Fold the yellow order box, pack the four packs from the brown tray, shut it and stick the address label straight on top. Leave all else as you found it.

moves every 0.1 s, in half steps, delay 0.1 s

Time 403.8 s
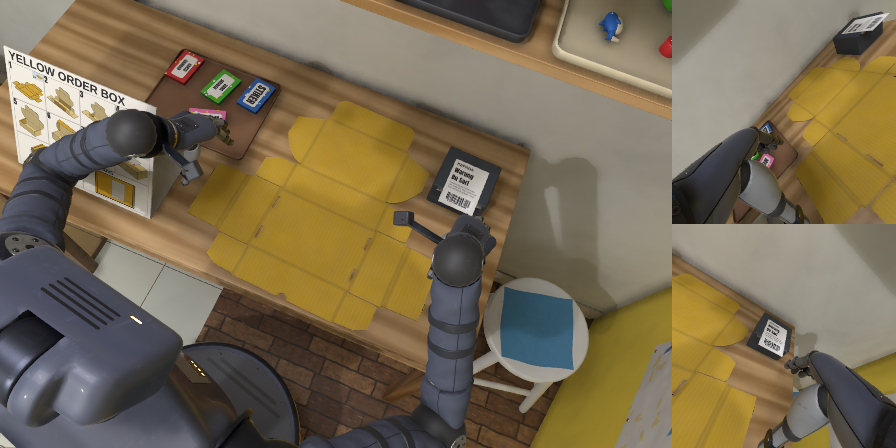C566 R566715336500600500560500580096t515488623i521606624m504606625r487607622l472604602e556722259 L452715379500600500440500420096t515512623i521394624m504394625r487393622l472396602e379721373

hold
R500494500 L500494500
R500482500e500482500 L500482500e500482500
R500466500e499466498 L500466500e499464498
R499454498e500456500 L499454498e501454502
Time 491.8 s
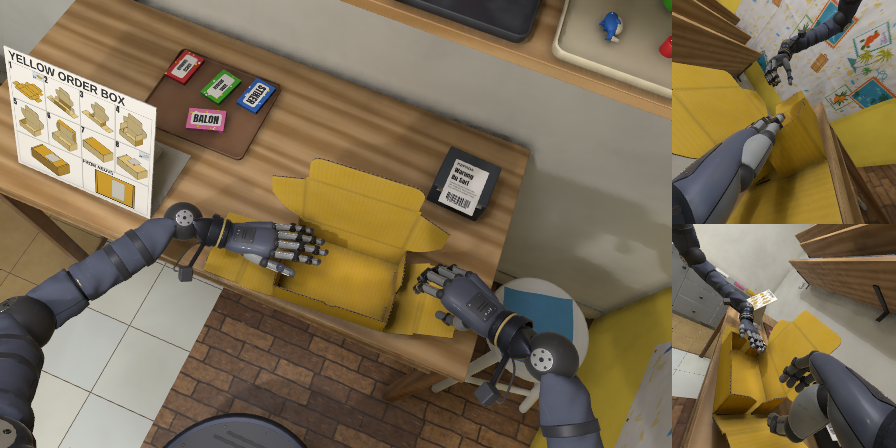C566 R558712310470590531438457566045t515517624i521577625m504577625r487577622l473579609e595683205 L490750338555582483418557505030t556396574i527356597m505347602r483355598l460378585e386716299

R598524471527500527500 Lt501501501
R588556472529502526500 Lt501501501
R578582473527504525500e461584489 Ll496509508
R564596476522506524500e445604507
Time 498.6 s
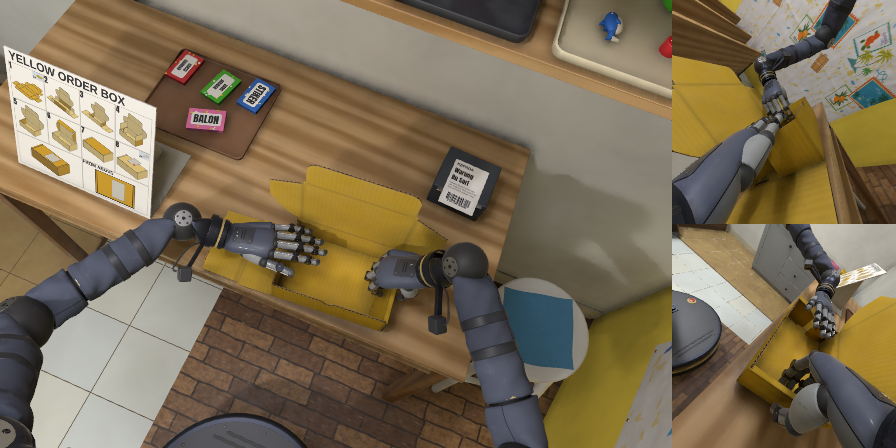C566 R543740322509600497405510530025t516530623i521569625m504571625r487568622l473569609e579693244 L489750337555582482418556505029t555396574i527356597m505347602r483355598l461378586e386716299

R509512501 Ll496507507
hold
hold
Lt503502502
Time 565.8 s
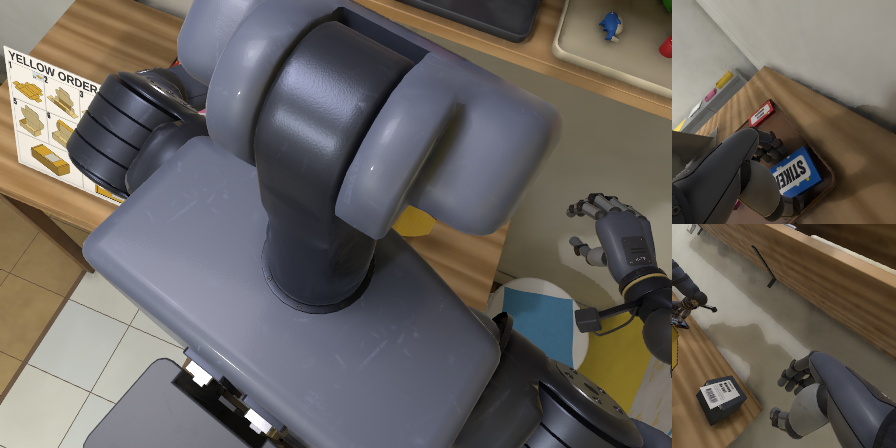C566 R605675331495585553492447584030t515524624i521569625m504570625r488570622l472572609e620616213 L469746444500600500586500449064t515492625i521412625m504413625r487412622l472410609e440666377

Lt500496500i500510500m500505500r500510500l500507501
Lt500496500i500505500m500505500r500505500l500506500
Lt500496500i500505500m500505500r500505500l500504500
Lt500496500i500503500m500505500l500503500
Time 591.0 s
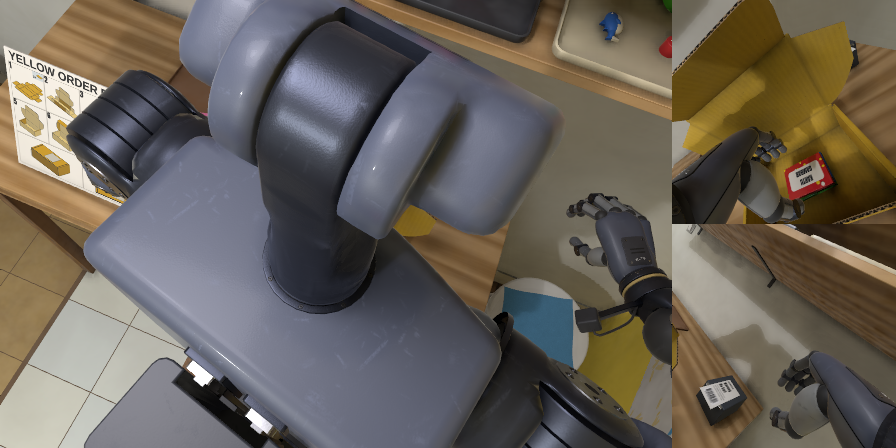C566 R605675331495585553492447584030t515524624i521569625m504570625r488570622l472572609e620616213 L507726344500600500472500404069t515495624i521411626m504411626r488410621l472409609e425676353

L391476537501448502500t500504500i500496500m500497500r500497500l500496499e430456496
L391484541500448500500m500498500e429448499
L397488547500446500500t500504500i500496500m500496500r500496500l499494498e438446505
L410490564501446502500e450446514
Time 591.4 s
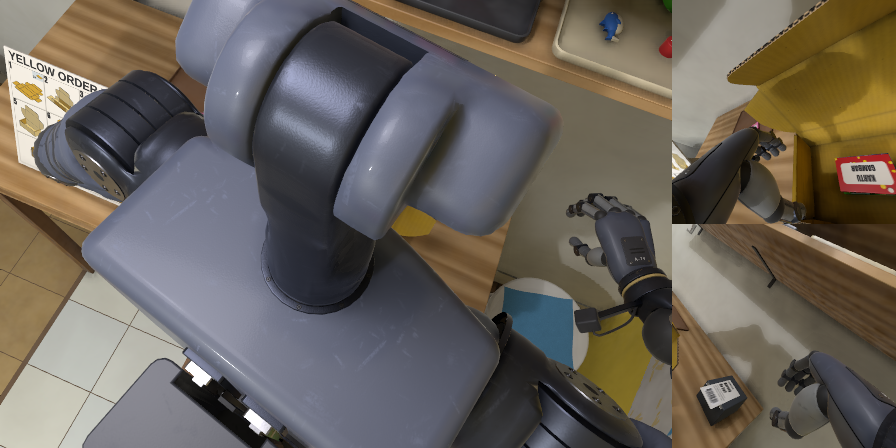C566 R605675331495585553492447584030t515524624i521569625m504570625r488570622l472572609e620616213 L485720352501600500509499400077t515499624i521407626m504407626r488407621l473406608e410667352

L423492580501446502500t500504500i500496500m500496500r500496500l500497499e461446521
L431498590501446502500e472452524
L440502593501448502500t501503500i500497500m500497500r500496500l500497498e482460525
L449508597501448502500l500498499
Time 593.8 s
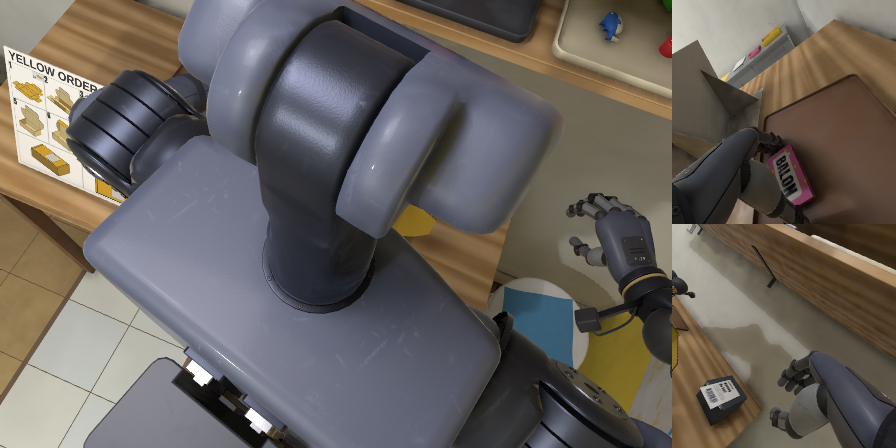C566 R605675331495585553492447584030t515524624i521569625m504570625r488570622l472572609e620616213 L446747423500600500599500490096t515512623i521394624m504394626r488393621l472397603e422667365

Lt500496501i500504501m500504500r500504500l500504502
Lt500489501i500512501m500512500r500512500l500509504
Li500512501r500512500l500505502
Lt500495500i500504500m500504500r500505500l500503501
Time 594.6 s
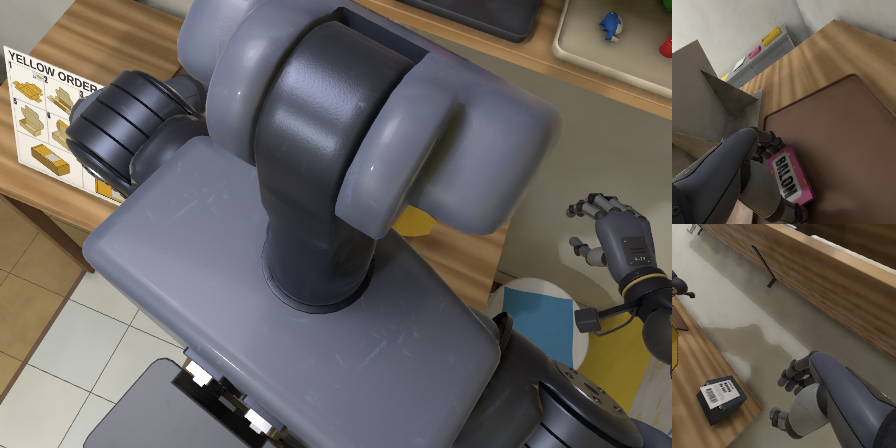C566 R605675331495585553492447584030t515524624i521569625m504570625r488570622l472572609e620616213 L446747423500600500599500490082t515502625i521405626m504404626r488406621l473410609e422667365

L500496500t500478500
L500478500i500512501r500504500
L501458497
L502448492
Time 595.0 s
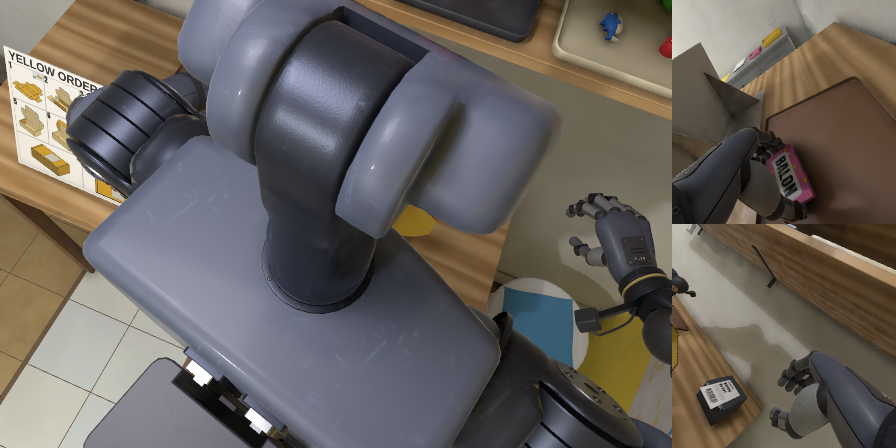C566 R605675331495585553492447584030t515524624i521569625m504570625r488570622l472572609e620616213 L446744423500600500599500490079t516500625i521406626m504405626r487406621l473410609e421667365

L503448486t499479500r501505501e473478505
L499448484
L499452484
L499470491t499480500r500504500
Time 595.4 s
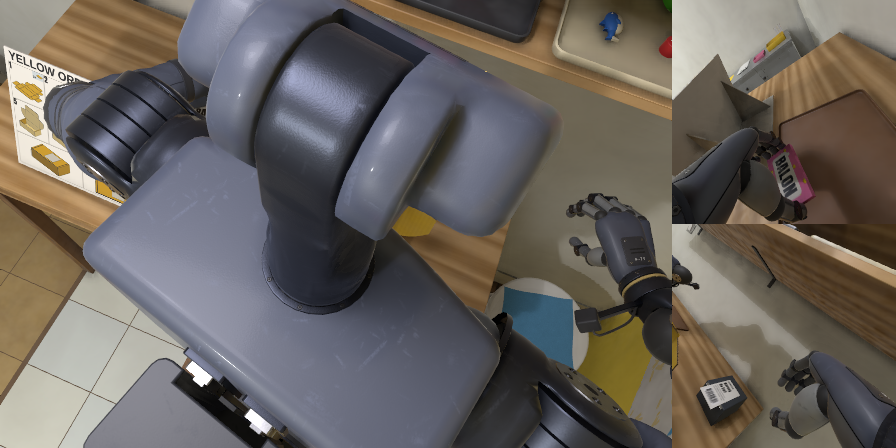C566 R605675331495585553492447584030t515524624i521569625m504570625r488570622l472572609e620616213 L446732420500600501599500490079t516500625i521406626m504405626r488406622l473410609e415662365

hold
L500500500
hold
L505496492500504500500
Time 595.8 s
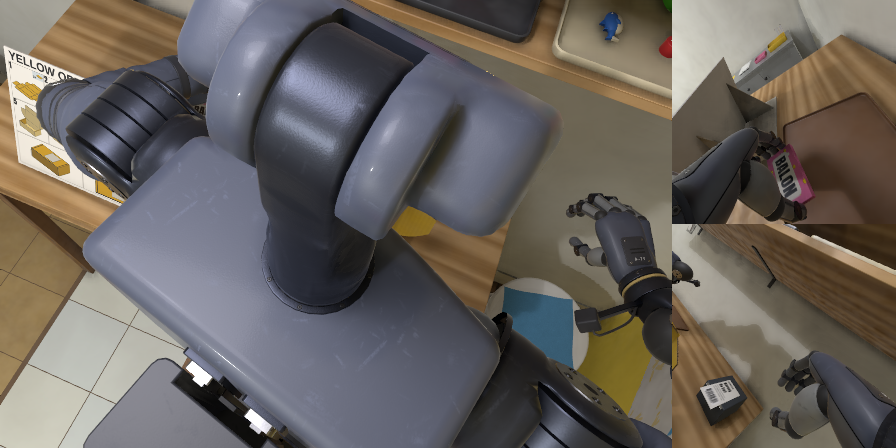C566 R605675331495585553492447584030t515524624i521569625m504570625r488570622l472572609e620616213 L446730419500600500599500490079t515500625i521406626m504405626r487406622l473410609e413661365

L527478460500524500500
L549460423500546500500
L552454402500556500500
L547460396500558500500e463468490
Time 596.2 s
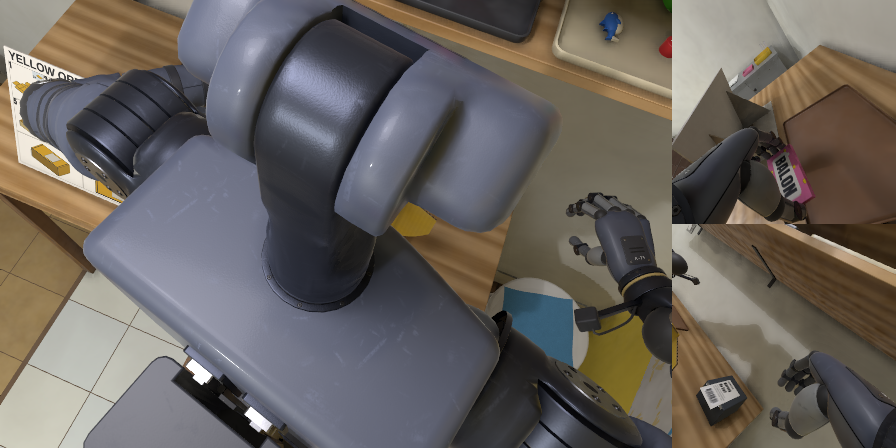C566 R605675331495585553492447584030t515524624i521569625m504570625r488570622l472572609e620616213 L453724408500600501594500466079t515500625i521406626m504405626r487406622l473409609e409659363

L531474394498558501500e464466491
L521488393498556501500e467470488
L526494390497556499500
L539492387499558498500
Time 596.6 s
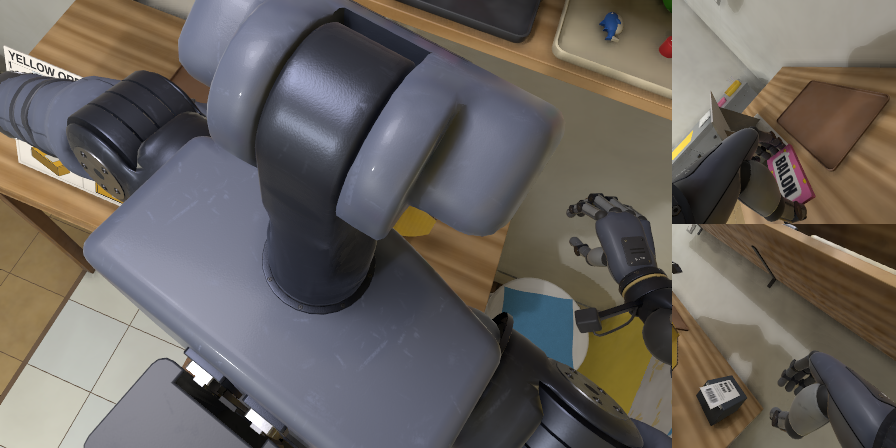C566 R605675331495585553492447584030t515524624i521569625m504570625r488570622l472572609e620616213 L460718384499600501571501429079t515500625i521406626m504405626r487406622l473409609e401652361

L554492394500558500500
R502500499 L570494403500556500500t498480500
L582496419497556499500e539554483
L592500432497558499500e549554491
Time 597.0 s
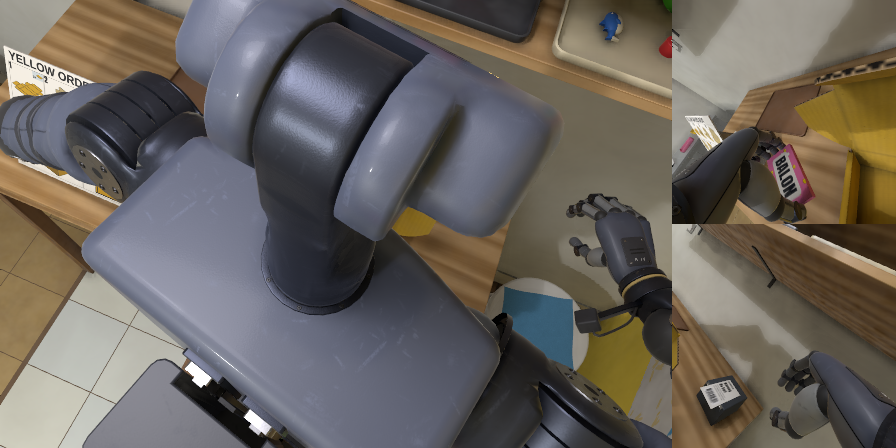C566 R605675331495585553492447584030t515524624i521569625m504570625r488570622l472572609e620616213 L473717361500600500533500406079t514500625i521406626m504405626r487406622l473409609e403658355

L601508447499558498500e560556494
L609514459500556500500e567554501
L609514464500556500500e571544505
L605518464499554498500e566534509
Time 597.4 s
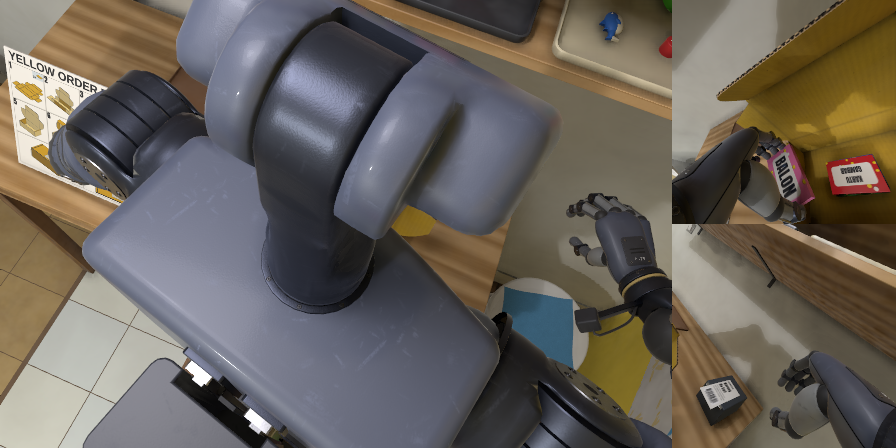C566 R605675331495585553492447584030t515524624i521569625m504570625r488570622l472572609e620616213 L496719350499600500490500401079t514500625i521406626m504405626r487406621l473409609e416670354

L584544469499544498500e553526505
L559570478499532498500t501480501e536518501
L530572488499518498500e518510498
L511560498t501485501i500509501m500504500r500503500
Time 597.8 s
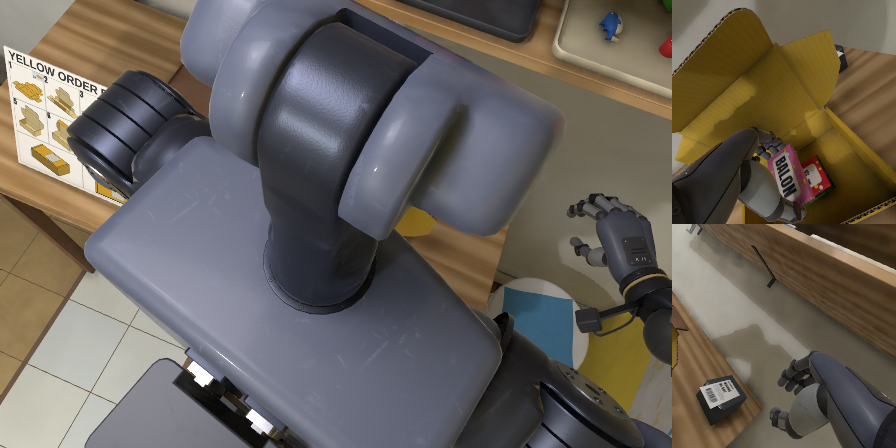C566 R605675331495585553492447584030t515524624i521569625m504570625r488570622l472572609e620616213 L513730344500600501460500408079t514500625i521406626m504405626r487406621l473409609e428677354

L499534503t500495500i500503500m500501500r500501500l500499500
Lt499501500i500499500m500499500r500499500
L499502503t499502500i500498500m500498500r500497500l500498499
Lt499502500i500497500m500496500r500496500l500497499
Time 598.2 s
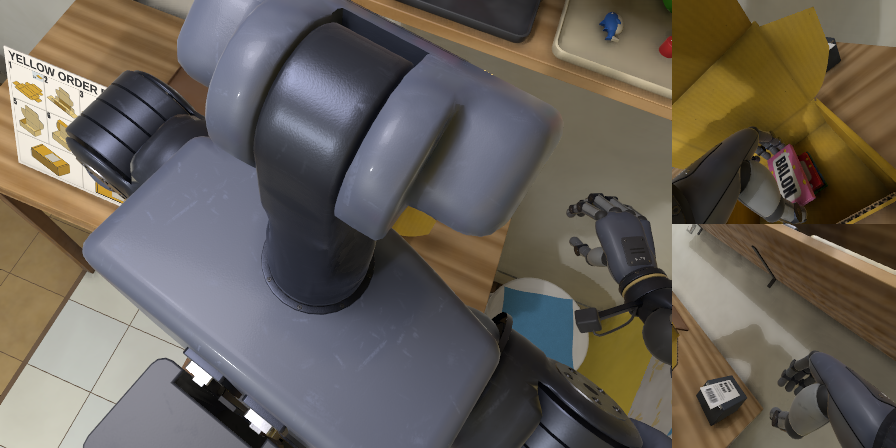C566 R605675331495585553492447584030t515524624i521569625m504570625r488570622l472572609e620616213 L513736344500600500459500409083t514502625i521404626m504404626r487405621l473408608e429678354

Lt500503500i500497500m500495500r500495500l500496498
Lt501505500i500496500m500495500r500494500l500491496
Li500496500
Ll499493497
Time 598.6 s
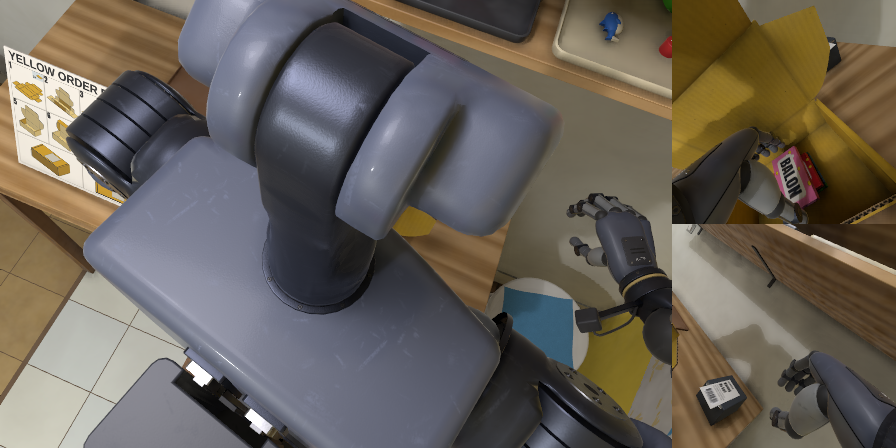C566 R605675331495585553492447584030t515524624i521569625m504570625r488570622l472572609e620616213 L513736344500600500459500409093t514507624i521399626m504399626r487399622l473403606e429678354

Lt500501500
Lt500501500
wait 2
L496464498t500498501i500499500r500501500l499500500
L493430497500502500500t501493502i500502501m500501500r500505500l500503501
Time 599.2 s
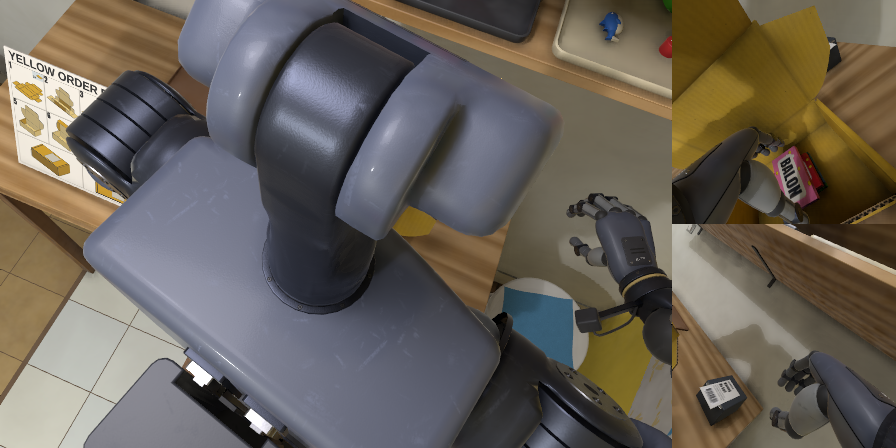C566 R605675331495585553492447584030t515524624i521569625m504570625r488570622l472572609e620616213 L513736344500600500460500409095t515508624i521398625m504398626r487398622l472399604e429678354

L487434498500508500500t500495500i500506500m500504500l500504502
L483454499500512500500t500493500i500510500m500508500r500508500l500507503e486480523
L481466500498512501500t500493499i500509499m500511500r500512500l500505502
L482474502498512501500t500492499i500510499m500511499r500512500l500505502
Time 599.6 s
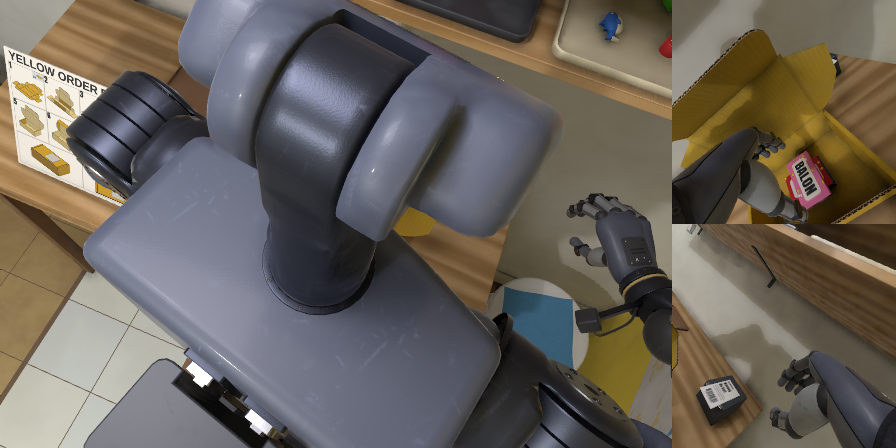C566 R605675331495585553492447584030t515524624i521569625m504570625r488570622l472572609e620616213 L511723343501600500455501411083t515501625i521405626m504402626r487403621l473405607e426675357

L489486502t500492500i500504500m500510500r500505500l500505501
Lt500497500i500505500m500505500r500503500
Li500502500m500500501
Lt500494500i500506500m500501500
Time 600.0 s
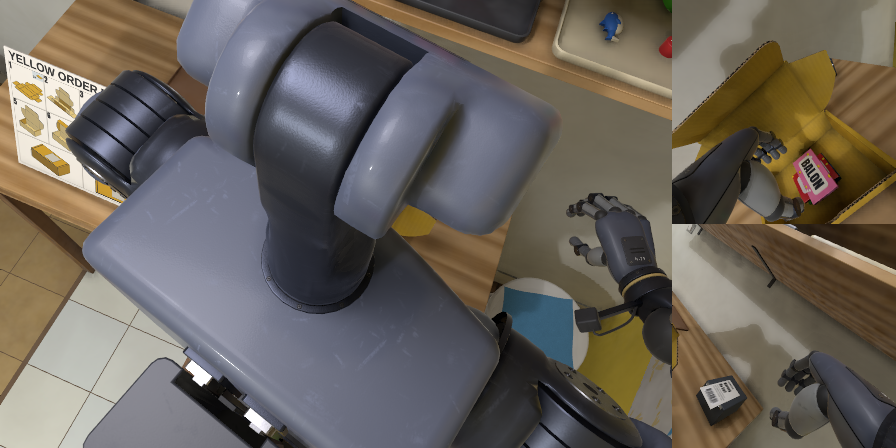C566 R605675331495585553492447584030t515524624i521569625m504570625r488570622l472572609e620616213 L508719344500600500450500413064t515493625i521413625m504415625r487414622l473413610e423672359

Lt500498500i500501500
Lt500495500i500504500m500503499 B494500503
Lt500501500i500498500m500501500 B483500508
B472500514
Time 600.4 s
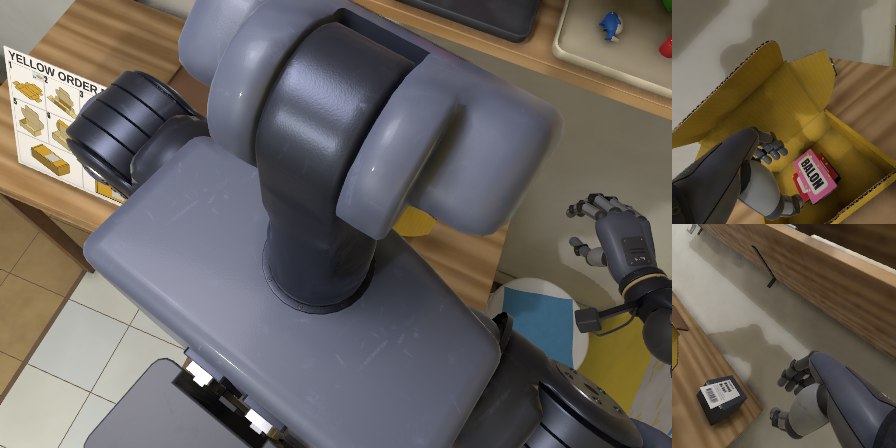C566 R605675331495585553492447584030t515524624i521569625m504570625r488570622l472572609e620616212 L508719343500600499451499413058t515489625i521417625m504416625r487415621l473414609e423672358

Li500498500 B462499520
L493498492502500499500 B452499526
B445498528
R497498499 B440498530
